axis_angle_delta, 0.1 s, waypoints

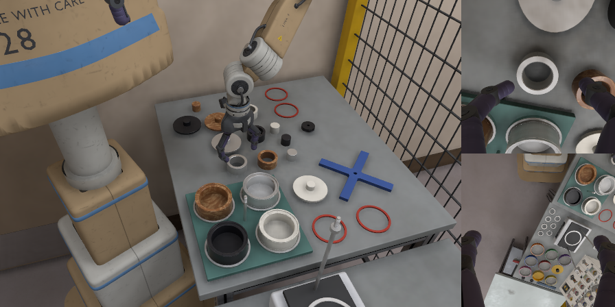R 282 -35 586, 0 0 -100, 0 100 0, 126, tips 0 -74 146, 0 74 147. L 109 352 59, 0 0 -100, 12 99 0, 75, tips 0 56 146, 0 -35 147. Base. Camera 660 -111 740, -57 45 -69, 63 78 -1

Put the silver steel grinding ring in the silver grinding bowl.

right position: 0.0 0.0 0.0; rotation: 0.75 -0.66 -0.03 0.1
left rotation: -0.12 0.87 0.48 0.4; gripper: 7.0; index: 0.0 0.5 0.0
base: 0.0 0.0 -0.1
